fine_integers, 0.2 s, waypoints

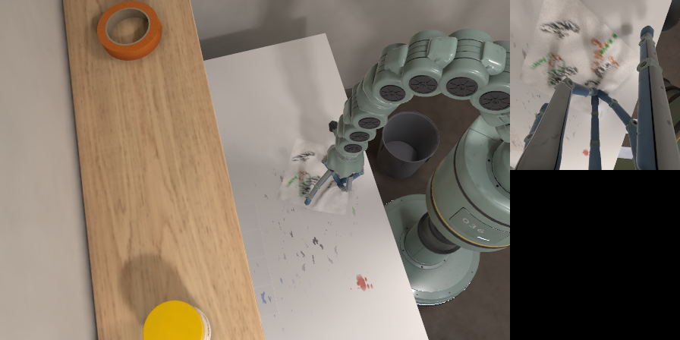R 179 -362 33, 5 1 -100, 8 100 1, 0, tips 0 -1 188, 119 -39 182, 4 6 191, -4 6 191, -102 -33 190. Camera 648 -246 1341, -27 -24 -93, -53 84 -6
17856,-36163,3295,1292,30876,139,0,0,-58,18807,11868,-3856,18193,436,599,19092,-426,586,19087,-10247,-3330,18955

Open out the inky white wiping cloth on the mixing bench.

17852,-36142,3285,1294,30876,145,0,0,-26,18822,12626,-4110,17588,92,159,18894,-78,88,18880,-11639,-3792,18108
